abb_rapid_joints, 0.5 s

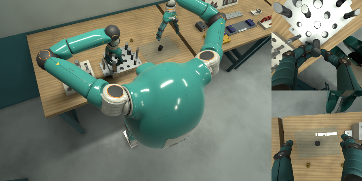R joints 74 68 -48 102 110 -115 -34, 371 -273 1047, -34 1 -94, 2 100 0, 126, tips 0 -75 146, 12 74 147, -12 74 147. L joints 86 57 -63 129 -84 94 -46, 322 122 1003, 0 0 -100, -72 -70 0, 18, tips 0 18 145, 12 -18 146, -12 -18 147. Torso joints 487. Base. Camera -211 302 1771, 37 -26 -89, -43 -90 8
T_ROB_R: MoveAbsJ [74.2,68.2,-48.0,102.0,109.6,-115.3,-33.6], vmax, fine, tool0;
T_ROB_R: g_MoveTo 126.1;
T_ROB_R: Set_thumb [0.0,-74.9,145.6];
T_ROB_R: Set_index [11.5,73.7,146.7];
T_ROB_R: Set_middle [-11.5,73.7,146.7];
T_ROB_L: MoveAbsJ [85.6,57.3,-62.6,128.7,-83.8,94.0,-45.9], vmax, fine, tool0;
T_ROB_L: g_MoveTo 18.4;
T_ROB_L: Set_thumb [0.0,17.5,145.0];
T_ROB_L: Set_index [11.5,-18.3,146.2];
T_ROB_L: Set_middle [-11.5,-17.5,147.0];
Set_torso [486.5];
Set_base [0.0,0.0,0.0];

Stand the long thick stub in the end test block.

T_ROB_R: Set_middle [-11.5,73.6,146.8];
T_ROB_L: MoveAbsJ [81.9,55.9,-65.5,129.4,-89.4,91.9,-45.4], vmax, fine, tool0;
T_ROB_L: g_MoveTo 3.6;
T_ROB_L: Set_thumb [0.0,1.0,138.2];
T_ROB_L: Set_index [11.5,-6.2,142.0];
T_ROB_L: Set_middle [-11.5,-2.9,141.8];
